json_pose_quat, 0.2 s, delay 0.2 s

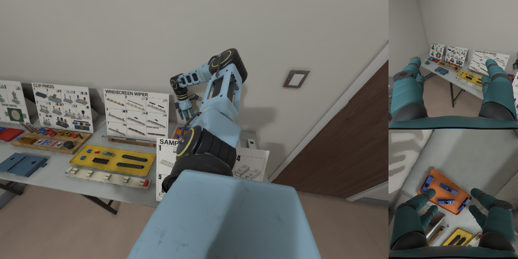R 208 -661 148, -18 8 -98, -62 76 18, 62, tips 19 -39 131, 19 39 131, -19 39 131, -19 -39 131. L 454 139 517, 62 -78 -7, -78 -62 -6, 112, tips 19 66 131, 19 -66 131, -19 -66 131, -19 66 131. Base. Head -80 44. Camera 66 -82 640, 13 -71 -70, -98 -18 0
{"right": {"position": [0.208, -0.661, 0.148], "rotation": [0.071, 0.336, -0.936, -0.070], "gripper": 0.062, "thumb": [0.019, -0.039, 0.131], "index": [0.019, 0.039, 0.131], "middle": [-0.019, 0.039, 0.131], "ring": [-0.019, -0.039, 0.131]}, "left": {"position": [0.454, 0.139, 0.517], "rotation": [0.275, 0.650, -0.338, 0.622], "gripper": 0.112, "thumb": [0.019, 0.066, 0.131], "index": [0.019, -0.066, 0.131], "middle": [-0.019, -0.066, 0.131], "ring": [-0.019, 0.066, 0.131]}, "base": [0.000, 0.000, 0.000], "head": [-1.394, 0.769]}

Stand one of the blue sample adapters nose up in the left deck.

{"right": {"position": [0.223, -0.635, 0.120], "rotation": [0.036, -0.001, -0.999, -0.031], "gripper": 0.035, "thumb": [0.019, -0.027, 0.130], "index": [0.019, 0.026, 0.130], "middle": [-0.019, 0.026, 0.130], "ring": [-0.019, -0.026, 0.131]}, "left": {"position": [0.455, 0.139, 0.517]}}
